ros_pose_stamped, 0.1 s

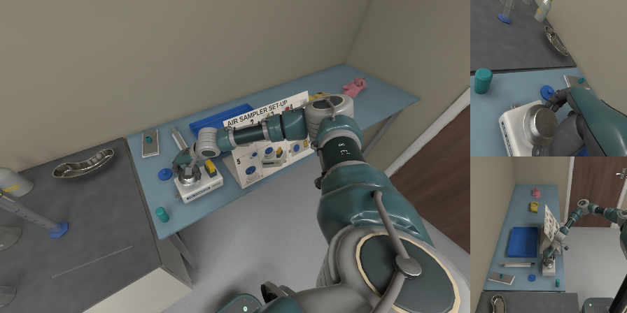R 571 -121 935, -1 -1 -100, 81 58 -1, 67, tips 15 6 124, 24 88 126, 6 88 125, -10 40 66, -22 39 59. Base. Camera 120 -46 1533, 55 -35 -76, -53 -85 0
pose: {position: {x: 0.5713, y: -0.1211, z: 0.9351}, orientation: {x: -0.456, y: -0.890, z: 0.004, w: 0.001}}
gripper: {position: 0.0670}
thumb: {thumb_x: 0.0149, thumb_y: 0.0059, thumb_z: 0.1244}
index: {index_x: 0.0237, index_y: 0.0880, index_z: 0.1257}
middle: {middle_x: 0.0062, middle_y: 0.0878, middle_z: 0.1251}
ring: {ring_x: -0.0101, ring_y: 0.0404, ring_z: 0.0659}
little: {little_x: -0.0217, little_y: 0.0394, little_z: 0.0593}
base: {forward: 0.0000, left: 0.0000, turn_left: 0.000}

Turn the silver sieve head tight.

pose: {position: {x: 0.5732, y: -0.1213, z: 0.9364}, orientation: {x: -0.340, y: -0.940, z: 0.000, w: 0.001}}
gripper: {position: 0.0673}
thumb: {thumb_x: 0.0147, thumb_y: 0.0054, thumb_z: 0.1246}
index: {index_x: 0.0235, index_y: 0.0884, index_z: 0.1256}
middle: {middle_x: 0.0062, middle_y: 0.0880, middle_z: 0.1251}
ring: {ring_x: -0.0101, ring_y: 0.0404, ring_z: 0.0654}
little: {little_x: -0.0214, little_y: 0.0394, little_z: 0.0594}
